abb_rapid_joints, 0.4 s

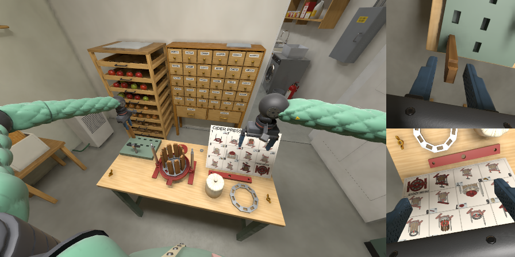R joints 86 56 -88 132 -93 90 -103, 568 -189 353, 0 0 -100, 0 100 0, 110. L joints 83 66 -104 82 90 -69 105, 791 626 155, 0 0 -100, -100 2 0, 36. Torso joints 837. Camera 146 17 803, 73 13 -67, 17 -99 0
T_ROB_R: MoveAbsJ [86.1,55.7,-88.3,132.4,-93.1,90.3,-103.3], vmax, fine, tool0;
T_ROB_R: g_MoveTo 110.0;
T_ROB_L: MoveAbsJ [83.2,65.7,-104.3,81.8,89.9,-68.9,105.1], vmax, fine, tool0;
T_ROB_L: g_MoveTo 36.0;
Set_torso [836.9];

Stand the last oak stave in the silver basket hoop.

T_ROB_L: MoveAbsJ [83.2,65.9,-104.2,82.0,89.7,-68.5,105.3], vmax, fine, tool0;
T_ROB_L: g_MoveTo 0.0;
